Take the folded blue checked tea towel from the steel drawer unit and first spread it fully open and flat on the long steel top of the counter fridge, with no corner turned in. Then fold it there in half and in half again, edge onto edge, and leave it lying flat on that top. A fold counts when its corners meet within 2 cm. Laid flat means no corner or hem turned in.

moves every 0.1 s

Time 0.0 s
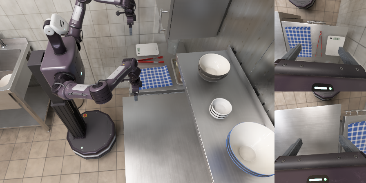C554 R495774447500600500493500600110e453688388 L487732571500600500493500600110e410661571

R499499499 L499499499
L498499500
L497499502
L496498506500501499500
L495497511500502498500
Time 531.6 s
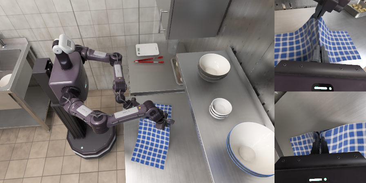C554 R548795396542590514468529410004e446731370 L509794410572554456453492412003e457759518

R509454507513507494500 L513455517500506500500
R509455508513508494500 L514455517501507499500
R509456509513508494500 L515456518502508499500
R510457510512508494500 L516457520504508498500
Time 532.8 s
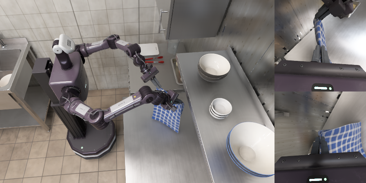C554 R566747413572564527454573450004e446724372 L537746440560556443423522441003e456732538

R515488523504509496500 L524489532508510492500
R515493524503509497500 L525494532507509491500
R516497524502509497500 L526496532507508490500
R516498525502508497500 L526498533508508490500
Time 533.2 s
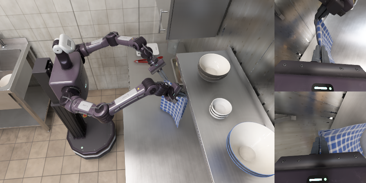C554 R573745422578560520451577459004e451723381 L547743452559555441420537453003e454729542

R516497525503508496500 L525498533508509490500
R514497523503508496500 L523498530507508490500
R507499514 L513498519504504493500
R501498505 L503499507
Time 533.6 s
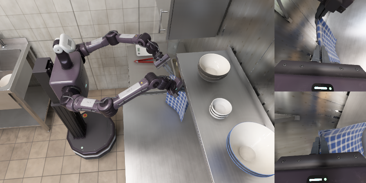C554 R579744431582556514451580467004e456723389 L558743464560553440421552467003e453728543

hold
R497499499500500499500 L497499498500500500495
hold
L498500501
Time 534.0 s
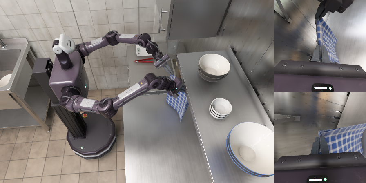C554 R579744430582555515452581467004e456724389 L557743463560553440421552467003e454728543

L498500502
hold
hold
hold
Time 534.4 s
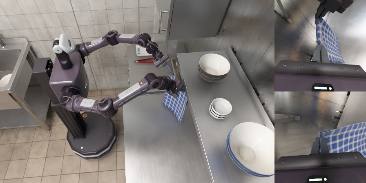C554 R579744431582555515452581467004e456724389 L557743464560553440421552467002e454728543

hold
hold
hold
hold
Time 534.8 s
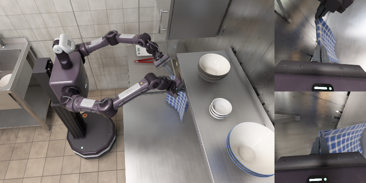C554 R579744430582555515452581467004e456724389 L558743464560553440421552467002e454728543

hold
hold
hold
hold
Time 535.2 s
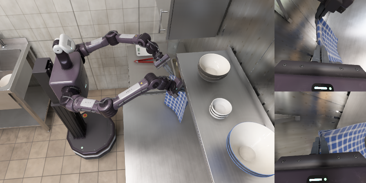C554 R579744430582555515452581467004e456724389 L557743464560553440421552467002e454728543

hold
hold
hold
hold
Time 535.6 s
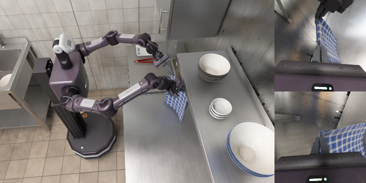C554 R579744430582555515452581467004e456724389 L558743464560553440421552467002e454728543

hold
hold
hold
hold
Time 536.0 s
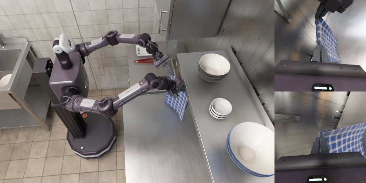C554 R579744430582555515452581467004e456724389 L557743464560553440421552467002e454728543

hold
hold
hold
hold
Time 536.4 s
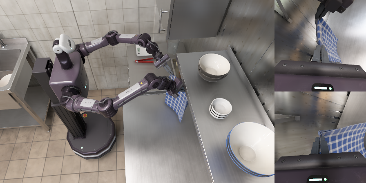C554 R579744430582555515452581467004e456724389 L557743464560553440421552467002e454728543

hold
hold
hold
hold
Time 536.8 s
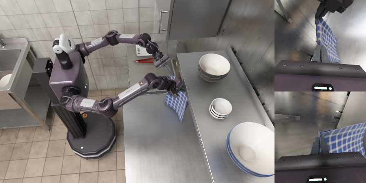C554 R579744430582555515452581467004e456724389 L558743464560553440421552467002e454728543

hold
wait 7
R501498501500499500500 L498500501500499500500
R504498502500498500500 L498500501500497499500
R505499502500497500500 L498500501500496499500
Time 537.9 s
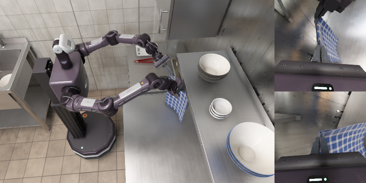C554 R581744431582555516452581466004e456724391 L557743463562553442423552464002e454728544

R504499501500497500500 L498499502499496499500
R502500500500497500500 L497500500499496500500
R500502499500497500500 L494502499500496500500
R495505495 L490506495
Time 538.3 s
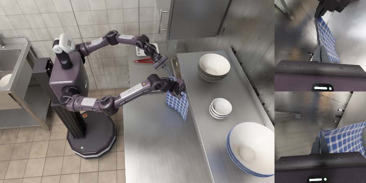C554 R582745430580556520453581463004e457724392 L556744463566552445425552459002e453729545

R489508491500499500500 L487509492499499500500
R484511488499499501500 L483511489
R481511485 L480511487500500501500
R478510483499501501500e488503476 L477510485500500501500
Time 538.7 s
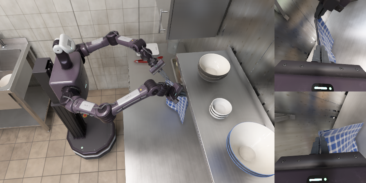C554 R577749426580557521453580462004e454727382 L550749458566552445425551459002e454732548

R475508481499501501500 L475509483
R474506481 L474507482499500501500
R474507480499500501500 L474506482
R474508480498500502500 L474507482
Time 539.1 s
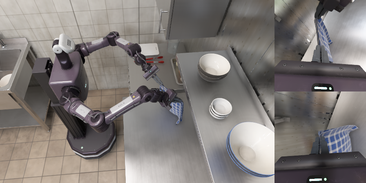C554 R565754416579558520452578461004e446729370 L538753448565552445424550458002e454734549

R474509480 L474509482
R473512480498501502500 L473512481500500501500
R473515480498501503500 L473515481
R473518480498500503500 L473518481499500501500
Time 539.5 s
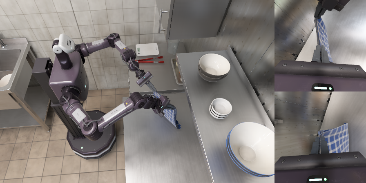C554 R553760407577562518449576459004e437732360 L527759439564553444424549458002e455736547

R473520480497500503500 L473520481
R474522481497500503500 L474521482499500501500
R474523481497500503500 L474523482499500502500
R475524482497500503500 L475524483499500502500
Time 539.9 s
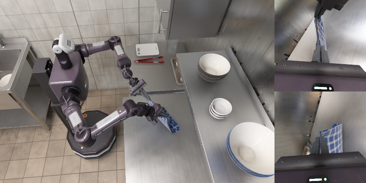C554 R542770398574566515446572456004e428737352 L516770430563553444423546457002e456740544

R476525482497501504500 L476525483499500501500
R477527483496501504500 L477526484499500501500
R477528484496500504500 L478527485499500502500
R478528484497500504500 L477527484498500502500
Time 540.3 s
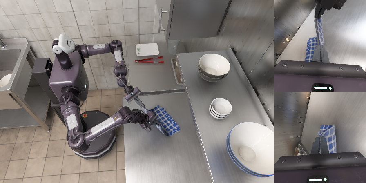C554 R534781391570570512442567453004e420742348 L508780423562554443422544456002e457746539

R478528484497500504500 L478528485498500501500
R478527484497500504500 L478528485498500502500
R478528485497500504500 L478528485498500502500
R480529486496500504500 L479529486498501502500
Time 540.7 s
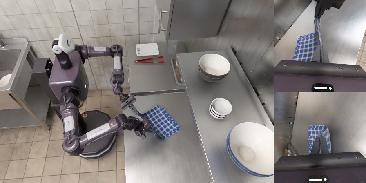C554 R523796383565575508437560450004e411746344 L497795415561554441420540455002e458753534

R481530486496500505500 L481530487498501503500
R482531487496500505500 L482531487498500503500
R482531487495500506500 L482531488498500502500
R482531488495500506500 L482531488497500502500
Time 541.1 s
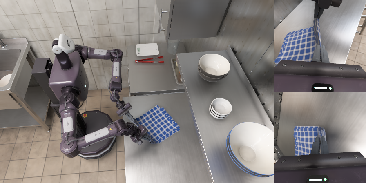C554 R515810377559581503433551446004e407748343 L489809409558554439419536454002e457760529

R482531488495500506500 L482531488497500503500
R482532487495500506500 L482532488498500503500
R484529488495500506500 L483530489498500502500
R490517494 L489517493
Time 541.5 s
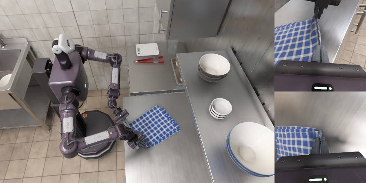C554 R508824371551586498429541443004e406749343 L482823403556554438418531453002e456766524

R496504499
hold
L499499502
hold
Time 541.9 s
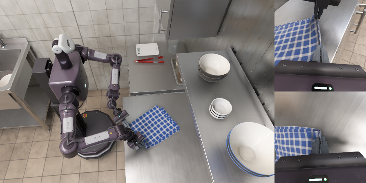C554 R508824371551586498429541443004e405749343 L482823403556554437418531452002e456767523

hold
L499499502
L500499502
hold
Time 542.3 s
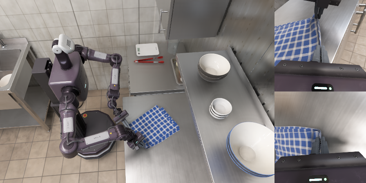C554 R508824371551586498429541443004e405749343 L483823403556554438418531453002e456767523

hold
hold
hold
hold
hold
hold
hold
hold
hold
hold
hold
hold
hold
hold
hold
hold
hold
hold
hold
hold
L499499501500500501500
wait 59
R499499501500500500505 L498500501500500500510
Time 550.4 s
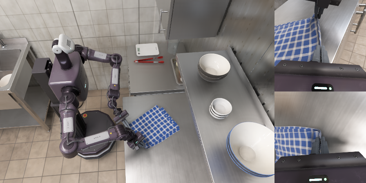C554 R508824371551586498429541443004e405749343 L483823403556555438417530453002e456767524

L498500501500500500507
hold
L499499502
R499499501500500500510 L499499502500500500506
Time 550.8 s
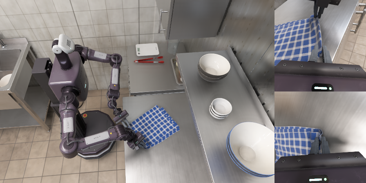C554 R508824371551586498429541443015e405749343 L482823403556555438417530453010e456767524

hold
hold
hold
hold
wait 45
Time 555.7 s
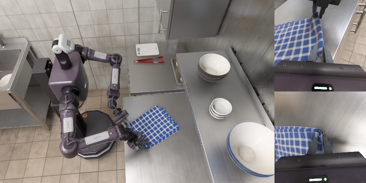C554 R508824371551586498429541443018e405749343 L482823404556555438417530453017e456767524

R499499501499500500508 L499499501499500499508
hold
L499500501500500500500
L499500501
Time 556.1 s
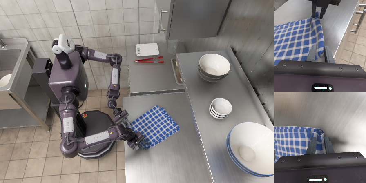C554 R508824371551586497429540443026e406749343 L482824404556554437417530452025e456767524

L499499501
hold
R499496501 L499496501
R499484501 L499485501
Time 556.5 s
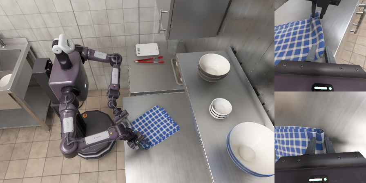C554 R508824371551586497429540443026e406749343 L482823404556554437417530452025e456767524

R499472501501501500500 L499473502
R500471502502503500500 L500470503
R502475503504507500500 L502475504500499501500
R506483504507513500500 L505483507499499502500
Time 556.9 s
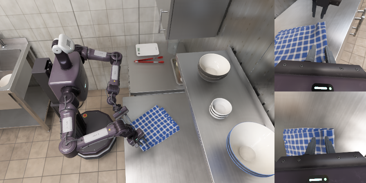C554 R509811372551586497424543451026e406748343 L483811405556555438418529452025e457764526

R509490506509518500500 L507489510499499503500
R510494507511521499500 L508493512499498503500
R510496507512522499500 L509495513499498503500
R509497507513523499500 L508497513499498503500
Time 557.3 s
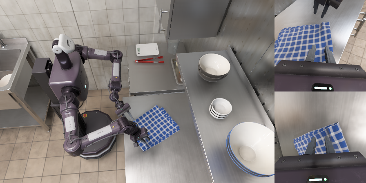C554 R514809374550586496414550486026e412747345 L487808410555556438417525449025e457764530

R509497507513523499500 L509497513498498503500
R509497508513523499500 L508497513498498504500
R510496508513524499500 L508496514499498504500
R510495508513523499500 L508496513499499503500
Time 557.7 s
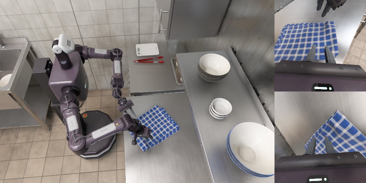C554 R519808377550586495418549528026e418747346 L492807416553558439418519446025e456764536

R510495507513523499500e515495507 L509497513498498503500
R510495508513523499500 L509496513498498503500
R510495508512523498500 L509496513499498503500
R509496507512523498500 L509496513499498503500
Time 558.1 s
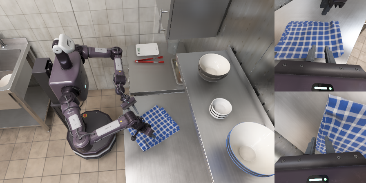C554 R523807380550586494432543560026e423746349 L496806420552559439418514444025e456764540

R510496507513524499500 L509497513498498503500
R510495508513524499500 L508497513498498503500
R510496508513523498500 L508497514498498503500
R510496507513523498500 L509496513498498503500
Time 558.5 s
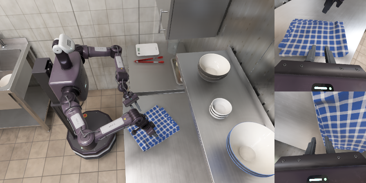C554 R529805383550587494464527590026e429746352 L501805427551560439420508441025e455764545

R509496507513523498500 L509496513499498504500
R511496510512520499500 L511497514499498503500
R512498512511517500500 L513498514499498503500
R514499515510511500500e516498512 L517500514500498503500
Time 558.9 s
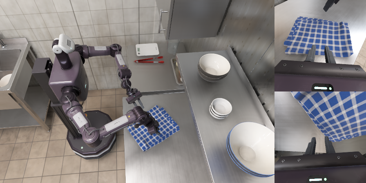C554 R535805388549587495493509599026e435746356 L507804432550562439421503438025e454763549

R517501517509505500500 L522502515501497503493
R519503521508499500500 L526503516501497503500
R520505525506494500500 L530504517501498502487
R523506528505488499500 L534506518502498502500
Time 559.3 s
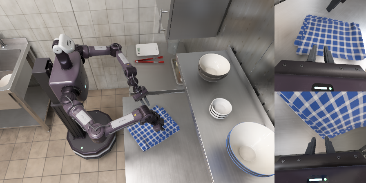C554 R544807397548587507488498599026e442747362 L520806439549565442424501435013e454762549

R525507532504482498500 L537508518503497503488
R526508533502478496500 L540509518503497503500
R527508534501476494500 L541509518502497502494
R527508535501475492500 L541509519502497502500
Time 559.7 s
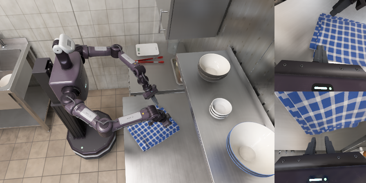C554 R555810410547585524460496591026e451749371 L536810446549569447426500432000e456760543

R525508533501477491500 L538508518501498502500
R514504520501486493500 L523504512
R503500506 L506500505500499500500
hold
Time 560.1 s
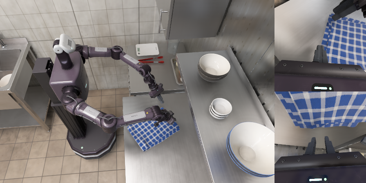C554 R563813419548580536440500580026e455751378 L547813451548571449428499431000e457759537

hold
R498499501
hold
L499501501
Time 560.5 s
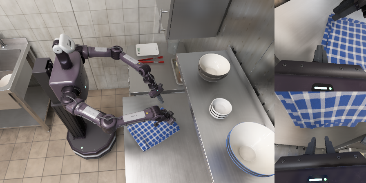C554 R563813419548580536440500580026e455751378 L547813451549571449428499431000e457759537

R498499501
L498499501
R498499501
hold
hold
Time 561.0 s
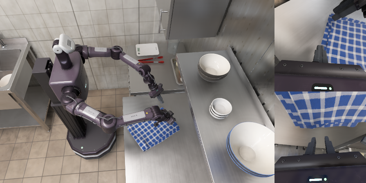C554 R563813419548580536440500580026e455751378 L547813451549571449428499431000e457759537

R499508502 L502510496
R500518503 L504521491
R502522503 L505525488
R502519502 L505522490
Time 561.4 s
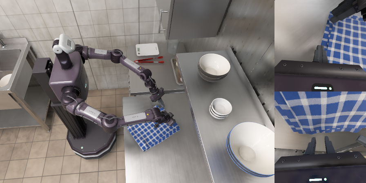C554 R564821420548580536440499580026e456754380 L550822446548571449428499431000e457762531

R500510502 L502512495
L499503500
R497498502
hold
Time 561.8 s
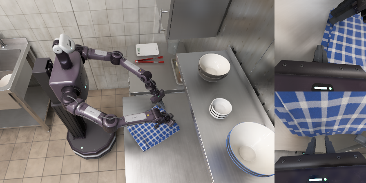C554 R564823420548580536440500580026e456755381 L550824446549571449428499431000e457763527

hold
hold
Re503495505 L497498500
R497498500
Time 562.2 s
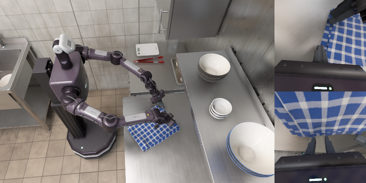C554 R564823420548580536440500580026e456754381 L550824445549571449428499431000e457763527

hold
hold
hold
hold
L498501501
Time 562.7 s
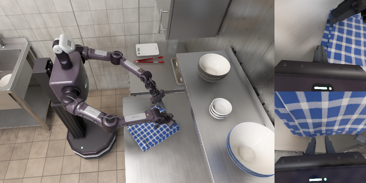C554 R564823420548580536440500580026e456754380 L550824445549571449428499431000e457763527

L497503501
L497504501
L498504501
L498504501
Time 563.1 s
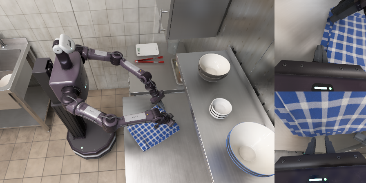C554 R564823420548580536440500580026e456754380 L550826445549571449428499431000e457764527

L498504501
L498504502
L498506502
L499499501500500500500
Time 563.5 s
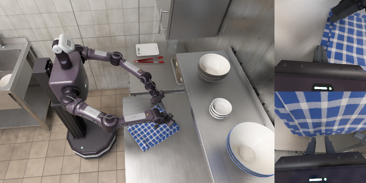C554 R564822420548580536440500580026e456754380 L550827445549570448428499431000e456765527

L498499501
hold
hold
hold
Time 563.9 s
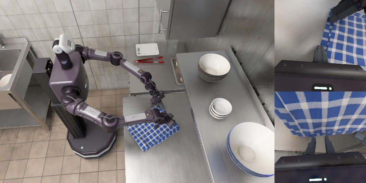C554 R564823420548580536440500580026e456754380 L550827445549570448428499431000e457764527

hold
L498500502
R499500502 L498500502501500500500
R500502502
R500504502
